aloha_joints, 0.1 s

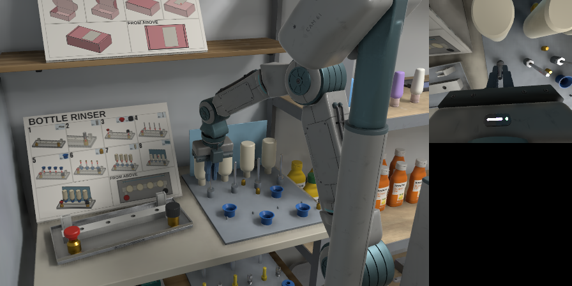R joints -5 20 12 101 -9 51 21, 567 123 79, 17 0 -98, 0 -100 0, 9. Torso joints 328. Base. Camera -457 497 633, 87 -33 -38, -35 -94 0
[-0.093, 0.349, 0.207, 1.757, -0.158, 0.882, 0.375, 0.08, 0.328, 0.000, 0.000, 0.000]

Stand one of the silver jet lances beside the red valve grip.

[-0.093, 0.349, 0.206, 1.757, -0.159, 0.882, 0.375, 0.00, 0.328, 0.000, 0.000, 0.000]
